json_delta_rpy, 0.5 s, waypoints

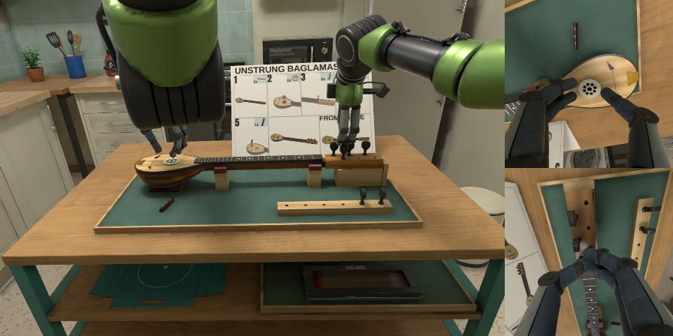R 610 -12 1010, 1 0 -100, -100 -1 -1, 0, tips 0 1 141, 12 0 144, -12 0 144. L 598 411 1005, 0 0 -100, 35 94 0, 34, tips 0 26 145, 12 -25 146, -12 -25 147. Base. Camera -102 162 1289, 90 6 -44, 4 -100 -5

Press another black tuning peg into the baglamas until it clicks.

{"right": {"position": {"x": -2.2, "y": -2.2, "z": 7.5}, "rotation": {"roll": -0.2, "pitch": 0.8, "yaw": -0.5}, "thumb": {"thumb_x": 0.0, "thumb_y": 13.2, "thumb_z": -8.2}, "index": {"index_x": 0.0, "index_y": -12.0, "index_z": -6.5}, "middle": {"middle_x": 0.0, "middle_y": -11.8, "middle_z": -7.1}}, "left": {"position": {"x": 0.4, "y": -0.4, "z": 0.0}, "rotation": {"roll": 0.1, "pitch": 0.1, "yaw": -0.5}, "thumb": {"thumb_x": 0.0, "thumb_y": 0.1, "thumb_z": 0.0}, "index": {"index_x": 0.0, "index_y": -0.1, "index_z": -0.1}, "middle": {"middle_x": 0.0, "middle_y": -0.1, "middle_z": -0.1}}, "base": {"forward": 0.1, "left": 0.1, "turn_left": 0.0}}
